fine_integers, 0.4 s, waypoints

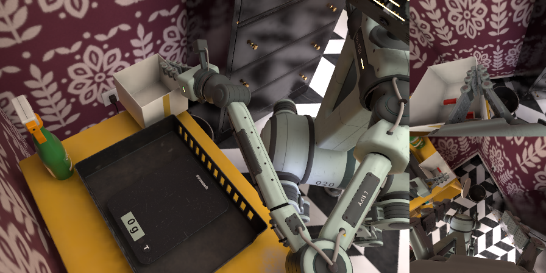R 480 -125 1165, 33 8 -94, 2 -100 -8, 116. L 589 91 908, 69 -62 -38, -67 -74 0, 2. Camera 426 675 1466, 5 -57 -82, -99 -16 4
48025,-12463,116459,-30199,-63,-5174,11600,58859,9099,90829,21611,-8314,14557,163

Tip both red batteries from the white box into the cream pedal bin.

47999,-12438,116442,-30199,-63,-5178,11600,58886,9171,93724,21600,-8359,14584,0
